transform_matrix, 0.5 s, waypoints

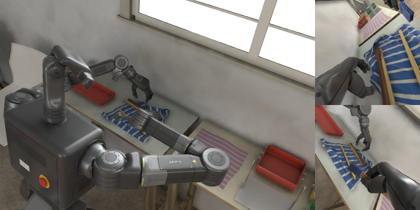R 420 -101 873, 18 3 -98, 91 37 17, 0, tips 30 49 121, 24 59 127, 6 45 123, -10 43 56, -22 42 51. L 627 86 824, 12 -5 -99, -22 97 -7, 48, tips 15 -15 124, 24 -78 125, 6 -78 125, -10 -41 66, -21 -40 59. Base. Camera -319 -608 1757, 65 41 -64, 58 -81 7
right matrix: -0.373 0.911 0.176 0.420 0.927 0.375 0.025 -0.101 -0.043 0.172 -0.984 0.873; gripper: 0.000; thumb: 0.030 0.049 0.121; index: 0.024 0.059 0.127; middle: 0.006 0.045 0.123; ring: -0.010 0.043 0.056; little: -0.022 0.042 0.051
left matrix: -0.968 -0.220 0.119 0.627 -0.227 0.973 -0.047 0.086 -0.105 -0.072 -0.992 0.824; gripper: 0.048; thumb: 0.015 -0.015 0.124; index: 0.024 -0.078 0.125; middle: 0.006 -0.078 0.125; ring: -0.010 -0.041 0.066; little: -0.021 -0.040 0.059
base: 0.000 0.000 0.000

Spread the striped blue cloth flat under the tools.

right matrix: -0.373 0.911 0.176 0.420 0.927 0.375 0.026 -0.101 -0.042 0.173 -0.984 0.874; thumb: 0.022 0.077 0.104; index: 0.018 0.031 0.114; middle: 0.005 0.042 0.121; ring: -0.010 0.043 0.057; little: -0.021 0.041 0.051
left matrix: -0.984 -0.155 0.084 0.627 -0.159 0.987 -0.036 0.085 -0.078 -0.049 -0.996 0.803; ring: -0.010 -0.041 0.065
